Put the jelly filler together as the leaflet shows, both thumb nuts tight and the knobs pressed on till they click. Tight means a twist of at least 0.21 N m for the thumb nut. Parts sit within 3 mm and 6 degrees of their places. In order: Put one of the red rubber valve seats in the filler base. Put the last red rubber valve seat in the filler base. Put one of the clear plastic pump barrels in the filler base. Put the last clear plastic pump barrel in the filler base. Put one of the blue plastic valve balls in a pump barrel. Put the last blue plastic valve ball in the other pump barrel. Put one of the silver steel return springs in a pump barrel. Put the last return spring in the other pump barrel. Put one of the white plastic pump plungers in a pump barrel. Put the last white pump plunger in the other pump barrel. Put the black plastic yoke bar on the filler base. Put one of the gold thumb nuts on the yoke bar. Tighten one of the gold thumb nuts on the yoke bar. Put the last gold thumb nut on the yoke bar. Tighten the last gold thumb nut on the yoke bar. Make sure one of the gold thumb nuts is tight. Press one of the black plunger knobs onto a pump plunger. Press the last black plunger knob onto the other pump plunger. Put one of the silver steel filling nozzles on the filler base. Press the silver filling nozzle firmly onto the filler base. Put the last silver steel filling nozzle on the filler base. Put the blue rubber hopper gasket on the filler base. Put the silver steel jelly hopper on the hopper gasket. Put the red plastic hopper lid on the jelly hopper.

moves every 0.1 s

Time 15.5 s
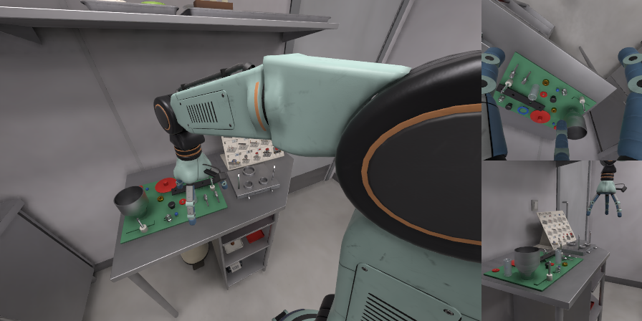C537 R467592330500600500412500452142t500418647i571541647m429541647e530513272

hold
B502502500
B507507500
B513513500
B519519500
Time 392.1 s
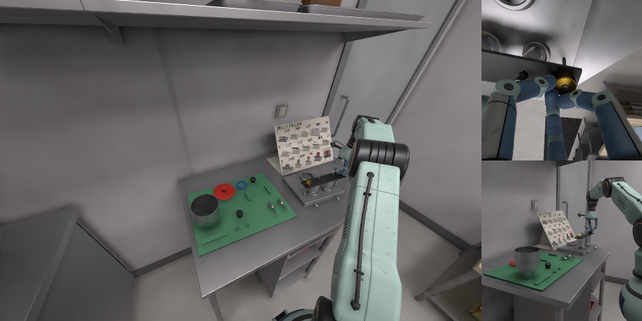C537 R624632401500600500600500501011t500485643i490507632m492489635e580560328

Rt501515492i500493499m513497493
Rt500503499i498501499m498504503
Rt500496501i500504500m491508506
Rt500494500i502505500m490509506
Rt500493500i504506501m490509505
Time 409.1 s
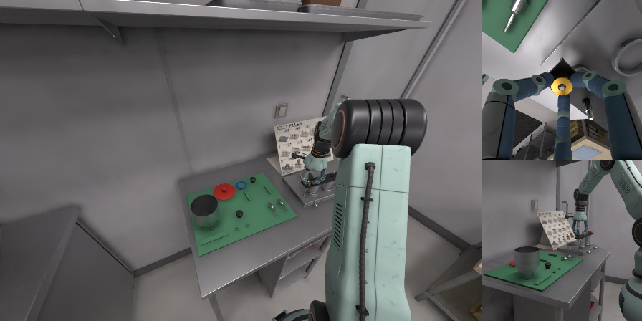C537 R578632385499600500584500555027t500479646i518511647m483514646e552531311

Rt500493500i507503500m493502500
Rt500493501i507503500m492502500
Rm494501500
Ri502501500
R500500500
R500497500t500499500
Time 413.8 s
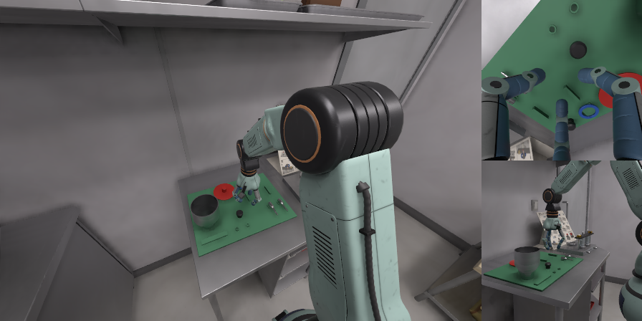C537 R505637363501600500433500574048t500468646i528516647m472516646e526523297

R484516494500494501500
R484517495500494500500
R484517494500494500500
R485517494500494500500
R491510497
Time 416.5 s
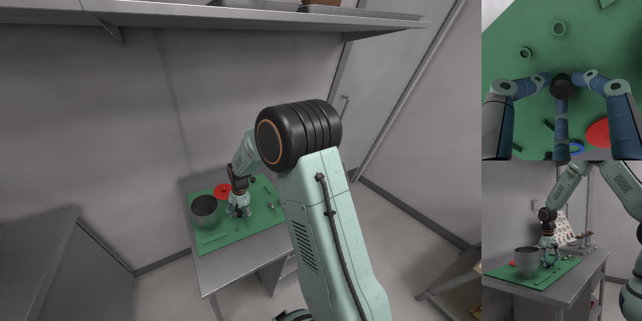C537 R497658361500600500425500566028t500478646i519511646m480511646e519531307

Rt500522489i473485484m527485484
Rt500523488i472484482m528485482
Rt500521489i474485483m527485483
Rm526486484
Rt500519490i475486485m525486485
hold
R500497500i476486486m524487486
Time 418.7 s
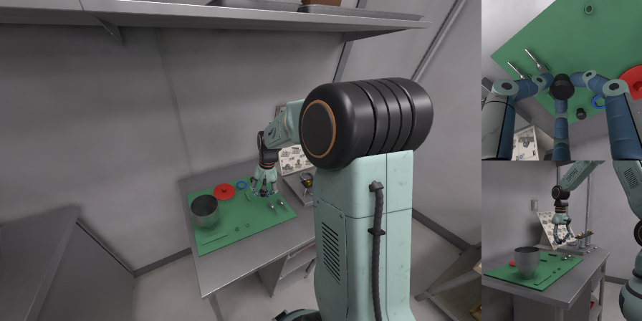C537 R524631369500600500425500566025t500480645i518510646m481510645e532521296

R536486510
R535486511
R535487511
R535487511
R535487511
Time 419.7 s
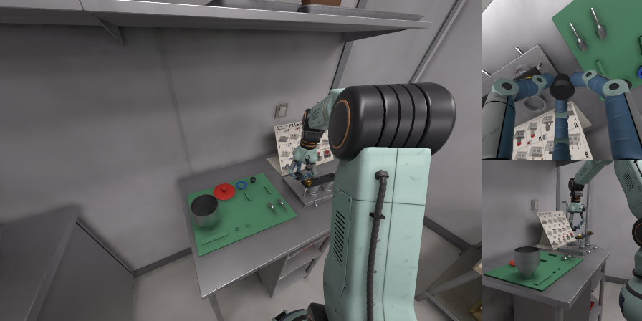C537 R564618381500600500425500566025t500480645i518510646m481510645e544523301

R542498515
R543499515
R543499514
R543499514
R542499514
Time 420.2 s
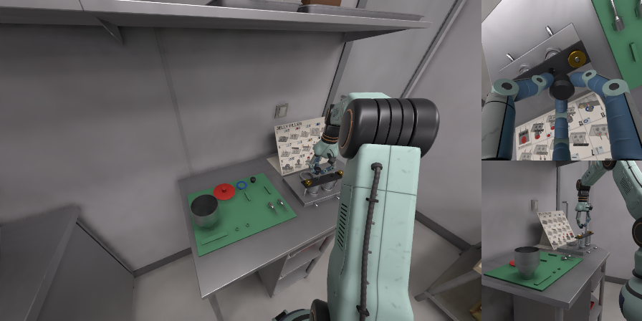C537 R588617388500600500425500566025t500480645i518510646m481510645e555530310

R543499514
R542499515
R540500515
R530502511i477488486m523487486
R520505508
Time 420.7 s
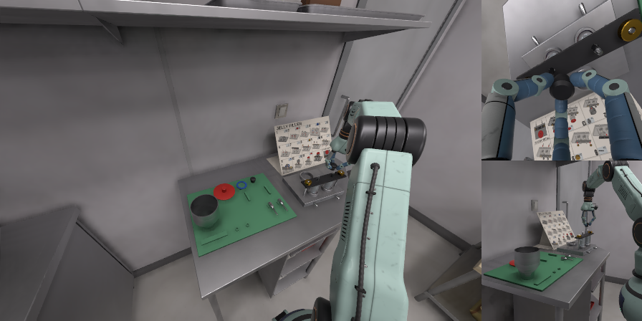C537 R607617395500600500425500566025t500480645i518510646m481510645e567541319

R514505506
R512505506
R508504504
hold
hold
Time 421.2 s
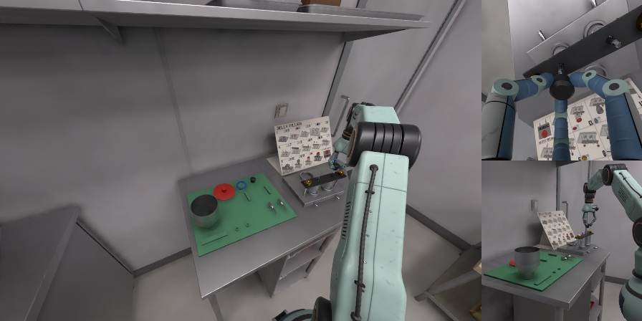C537 R612619397500600500425500566025t500480645i518510645m481510645e570546322

hold
R500502499
R501504499
R501504499
R501504499
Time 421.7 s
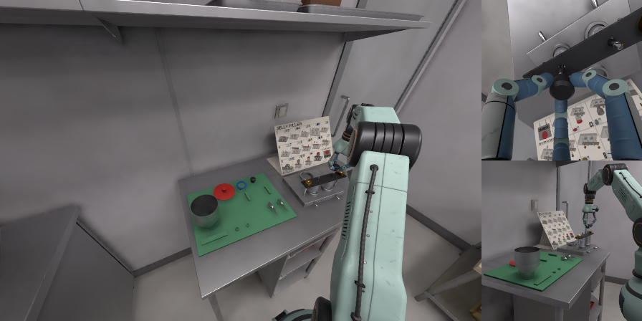C537 R612620397500600500425500566025t500480645i518510645m481510645e570545321

R500504499
R500504499
hold
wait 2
R500501500
hold
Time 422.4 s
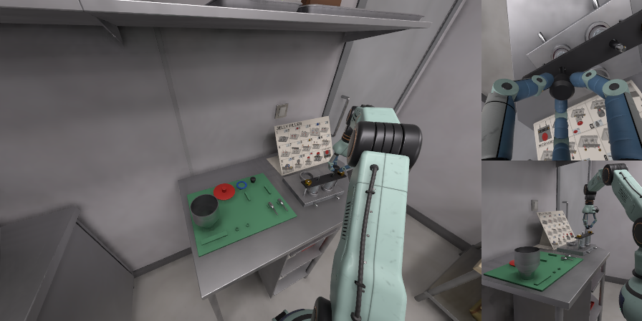C537 R612622396500600500425500566025t500480645i518510645m481510645e570545321

R500501500
R501501500m524488486
R501502500
R500502500
R499502500
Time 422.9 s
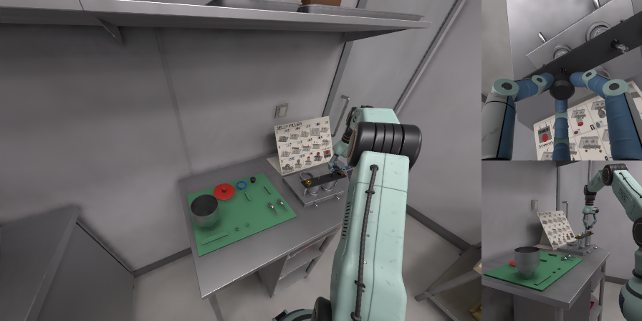C537 R612623396500600500425500566025t500480645i518510646m481510645e571546322

R500502500
R500502500
R500503500
hold
R500502500
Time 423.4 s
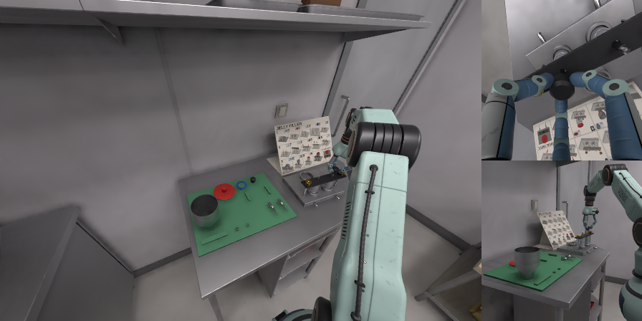C537 R612624397500600500425500566025t500480645i518510646m481510645e571546322

R500502500
R500502500
R500501500
hold
hold
R500501500
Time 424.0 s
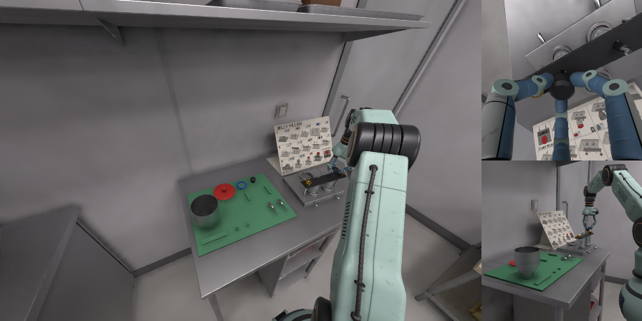C537 R612625397500600500425500566025t500480645i518510646m481510645e571546322

R500502500
R500503500
R500503500
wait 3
R500503500
R500504500
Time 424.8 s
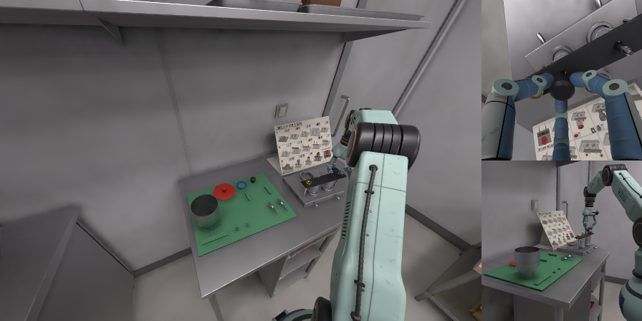C537 R612626397500600500425500566025t500480645i518510645m481510645e571546322

R500505500
R500506500i476488486m525487485
hold
hold
R500506500
R500507500
R500508500
hold
Rt500519490i475487485m526487484
hold
hold
R500509500
R500510500t500519490i474486484m528486483
Rt500520489i473484482m527485483
R500511500
Rt500521489i472484482
Ri472484481m528484482
Rt500522488i471483480m529484481
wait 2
R500508500m530484481
R500506500
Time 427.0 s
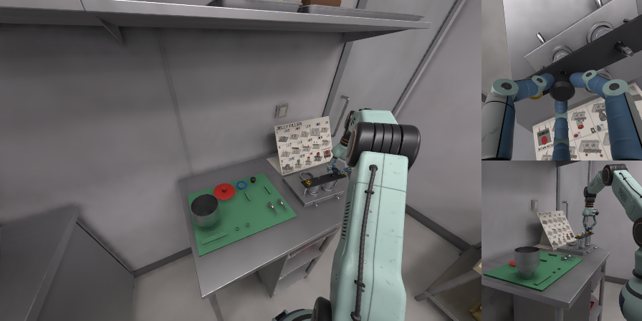C537 R612626397500600501425500566024t500481645i517510645m481510645e571546322

R500504501
R500502500
R500500500
R501498500
R501496500
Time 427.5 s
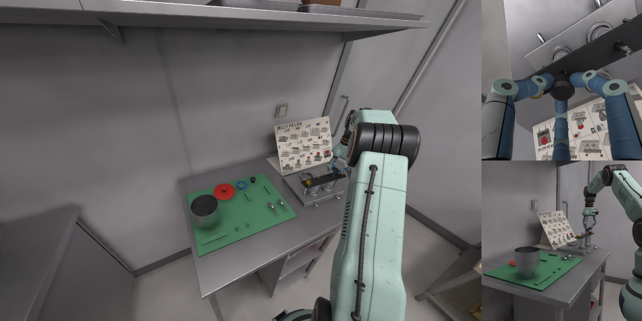C537 R612625397500600500425500566025t500481645i518510645m481510645e571546322

R500494500
R500494500
R500495500i472484481m529484482
R500496500
R500496500
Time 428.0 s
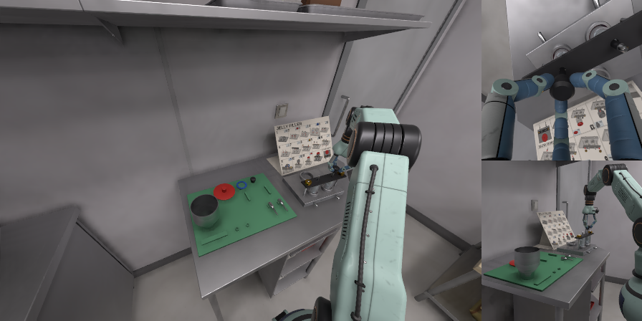C537 R612622397500600500425500566025t500481645i517510645m481510645e571546322

R500495500
R500495500t500521489
hold
hold
hold
R500499500i473484482m528485482
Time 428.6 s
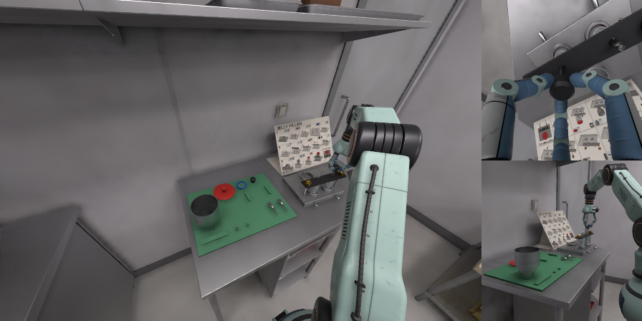C537 R612621397500600500425500566025t500481645i517510645m481510645e571545321

hold
R500498499
hold
R500499500
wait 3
R500499500
R500498500
hold
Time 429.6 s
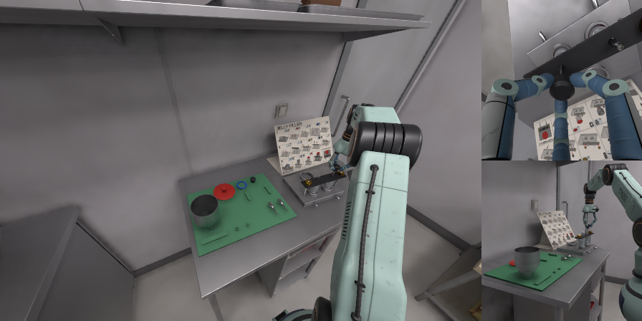C537 R612620397500600500425500566025t500480645i518510645m481510645e570545321

R500497500t500520490i474485483m527486483
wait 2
R500502499
R500507499m526486484
R500511499i475486484
R500511500t500519490
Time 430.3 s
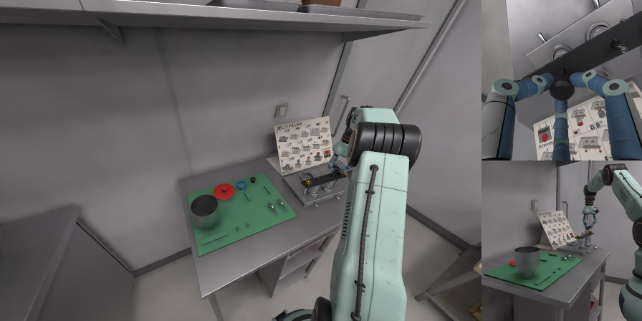C537 R612623397500600500425500566025t500480645i518510645m481510645e571546322

R500508500
R499505500
R499504500
R500504500
hold
hold
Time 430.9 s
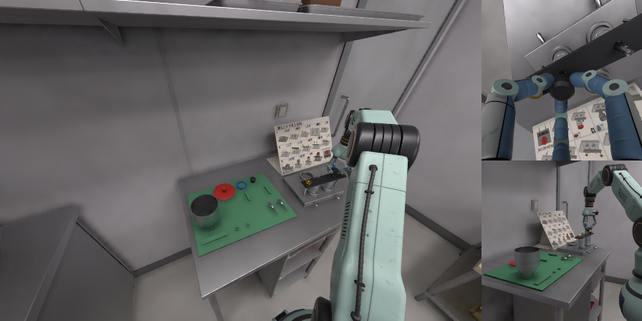C537 R612626397500600500425500566026t500480645i518510646m480510645e571546322

Rt500510496i487492494m514493494
Rt500499500i499500500m501500500
Rt500498500i502501500m498501500
Rt500496500i503502500m497502500
Rt500491500i508504500m493504500
Rt500490501i509505501m492505501
Rt500493501i506504501m495504501
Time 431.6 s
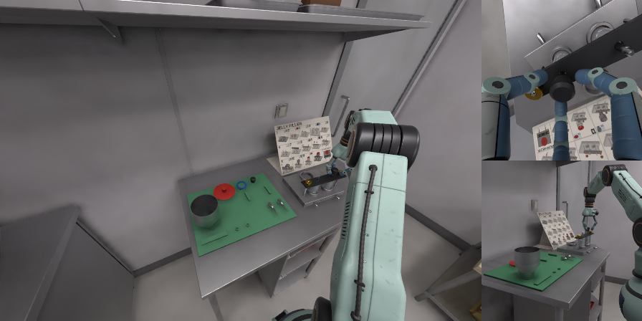C537 R612626397500600500425500566044t500470646i526515646m473515646e571546322

hold
hold
hold
R499493500
R499486500
R499483500
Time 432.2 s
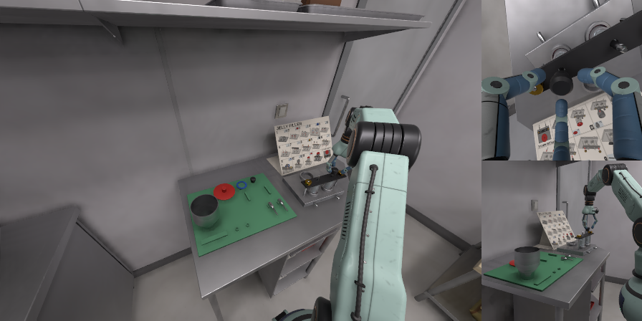C537 R612622397500600500425500566047t500469646i527516647m472516646e570545322

R497485500
R486487502500504500500
R474489503500508500500
R467491504500509500500
R466495504500509500500
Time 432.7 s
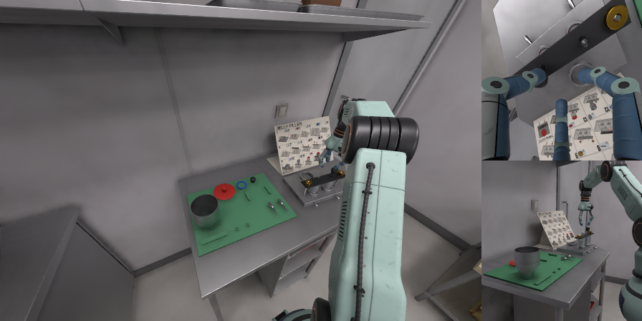C537 R600616398500600500432500574047t500469646i527516647m472516646e565542320

R464500506500511500500
R460505507500513500500
R459509508500513501500
R459511508500513501500
R459511508500514500500
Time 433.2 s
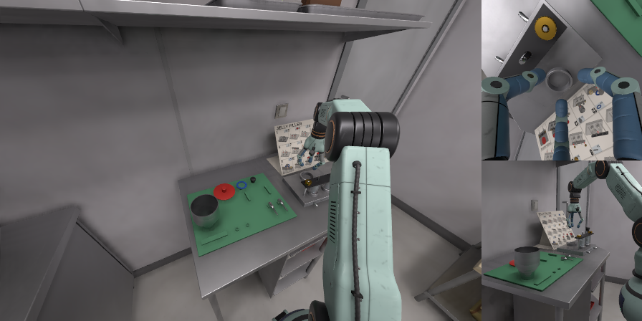C537 R579620402501600500452500588047t500468646i527516647m472516646e555539320

R459510508500514500500
R459510508500514501500
R459511508500514501500
R459511508500513500500
R459510508500513500500
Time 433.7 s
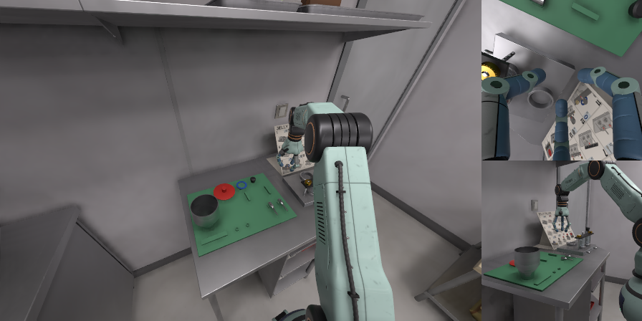C537 R556626407501600500477501597047t500468646i527516647m472516646e546541323

R459510508500514501500
R458510508500514501500
R459510508500514500500
R460511507501513500500
R461512508501513501500
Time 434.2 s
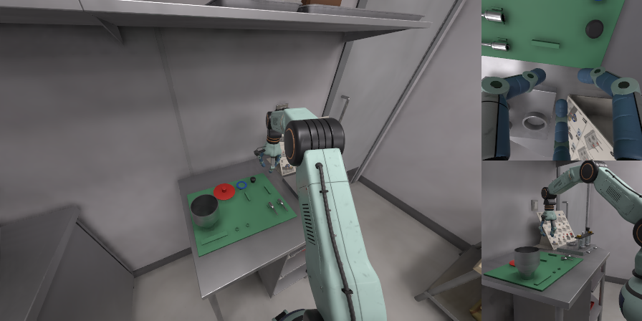C537 R534631411501600500503500600047t500468646i527516647m472516646e537546327

R462513509500513501500
R471515508500509500500
R480517506500505500500
R485518506501503501500
R486519506501503501500
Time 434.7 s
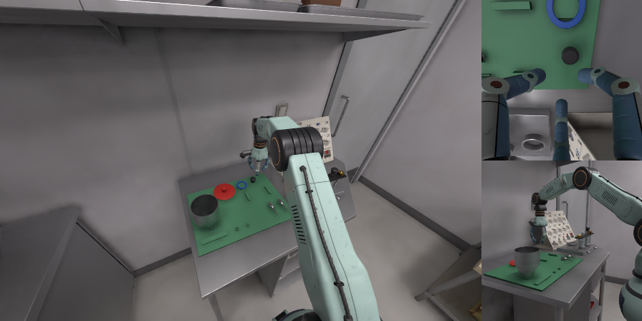C537 R521640415500600500516500599047t500469646i527516647m472516646e530553332

R486519506500503500500
R486519505500503500500
R492512503
hold
R500500500
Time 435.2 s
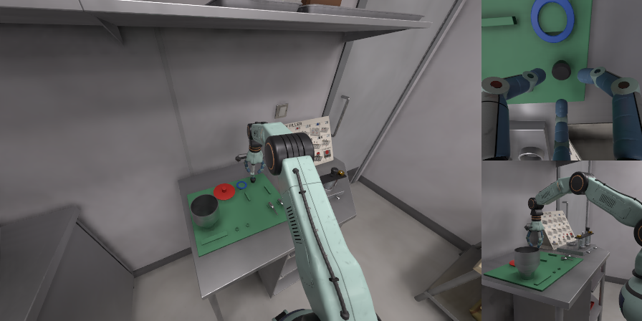C537 R516646417500600500520500598047t500468646i527516647m472516646e528559335

hold
R500501500
R500508500
R500515500
R499518499
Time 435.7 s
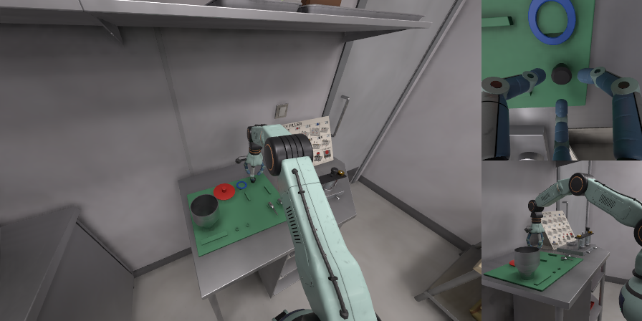C537 R516651417500600500519500598047t500469646i527516647m472516646e528560336

R499517500
R500514500
R500510499
R500508499
R500507500
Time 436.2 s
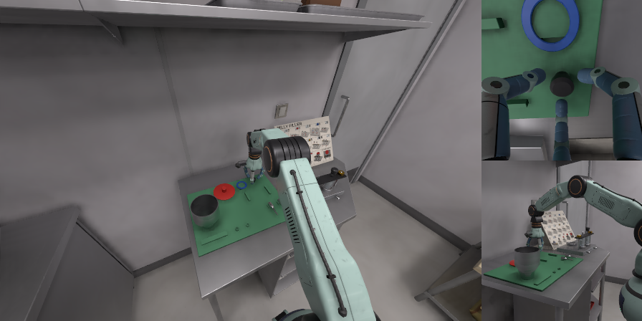C537 R516657417500600500519500598047t500468646i527516647m472516646e527562337

hold
hold
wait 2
Rt500506500i495497500m505497500
Rt500512500i490494500m510494500
Rm510494500
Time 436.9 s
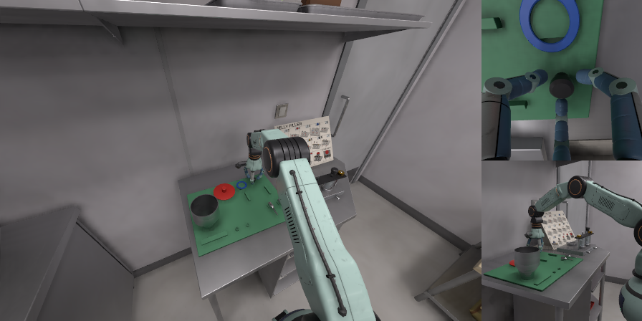C537 R516658417500600500519500598038t500474647i524514647m476514647e527563337

Rt500507497i490494496m510495496
Rt500499500i499499500m501500500
Rt500506498i492496497m507496497
Rt500513495i485492493m515491493
Rt500522490i474486485m525485485
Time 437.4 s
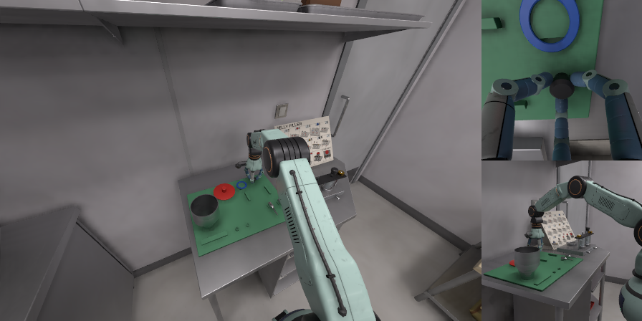C537 R516658417500600500519500598026t500480646i518510646m481511646e527563337

Rt500522489i473485483m527484483
Rt500519490i476486485m525486485
Rt500517492i479487487m523487487
Rt500516492i480488488m521488488
Rt500515493i481489489m520488489
Rt500514494i482489490m518488490
R500497500i482490490
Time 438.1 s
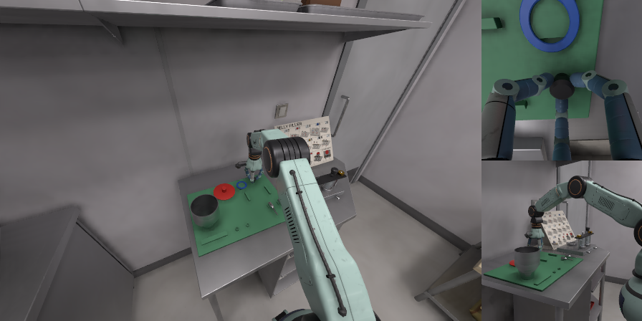C537 R516658417500600500519500598026t500480646i518510646m481511646e527563337

R500494500
R500493500t500514494i483490491m518490491
R500492500t500513494i484490491m517490491
R504486499
R510479497i485491492m516490492
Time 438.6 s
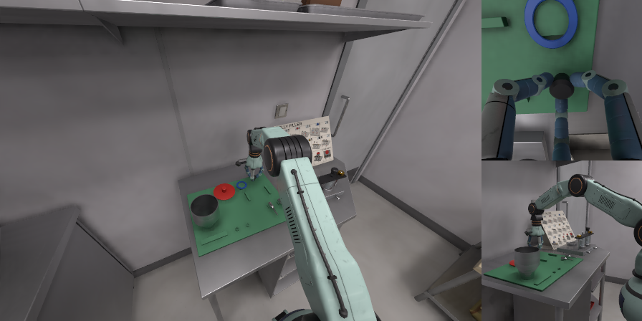C537 R517653417500600500519500598026t500480646i518510646m481511646e528560336

R512475496
R512475496
R512477496
R513479496
R521479494
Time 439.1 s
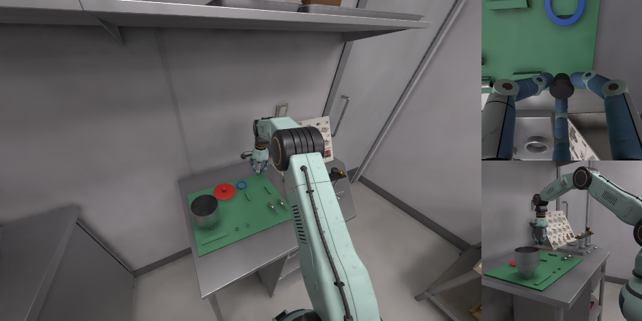C537 R523640415500600500519500598026t500480646i518510646m481511646e531552331

R528481492
R531483490
R532484490
R533484490
R533484489
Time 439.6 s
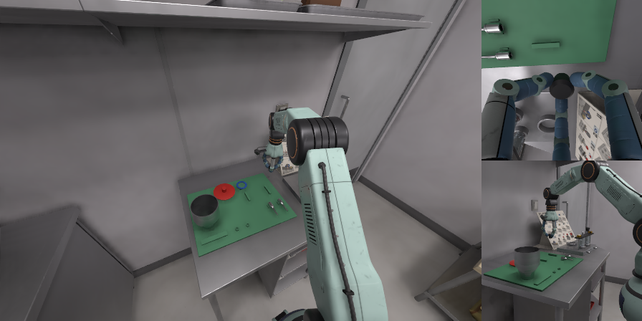C537 R540630409500600500519500598026t500480646i518510646m481511646e539544326

R533484488
R534483489
R533484489
R533484490
R533485490
